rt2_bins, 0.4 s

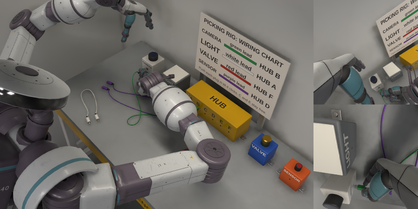R 736 245 48, 42 91 -8, -17 -1 -99, 1, tips 20 42 153, 25 71 155, 9 56 78. L 723 242 305, 0 0 -100, -100 0 0, 119, tips 22 14 152, 30 -130 154, 6 -130 154. Base. Camera -36 -740 1209, 44 50 -74, 75 -66 0

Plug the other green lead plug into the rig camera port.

0 132 128 127 128 131 128 255 128 128 128 128 128 128 128 128 128 128 128 128 128 128 128 0 128 128 128 128 128 128 128 128 128 128 128 128
